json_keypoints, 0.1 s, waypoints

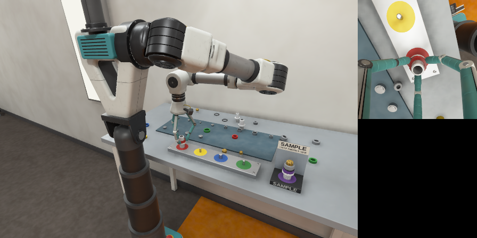R 254 -81 60, -1 0 -100, -57 82 0, 32, tips 0 -22 198, 20 13 199, -18 12 198. Base. Camera -466 -507 561, 78 47 -42, 48 -87 -8
{"arm": {"points": [254.3, -81.1, 180.2, 268.7, -102.5, 60.2, 238.6, -59.7, 60.3], "thumb": [0.0, -22.5, 197.6], "index": [20.2, 12.8, 198.6], "middle": [-17.9, 11.6, 198.3]}, "base": [0.0, 0.0, 0.000]}

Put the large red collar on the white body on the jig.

{"arm": {"points": [254.2, -81.1, 180.4, 269.8, -104.1, 60.3, 237.5, -58.0, 60.5], "thumb": [0.0, -25.3, 197.8], "index": [21.2, 13.8, 198.6], "middle": [-18.9, 12.6, 198.3]}}
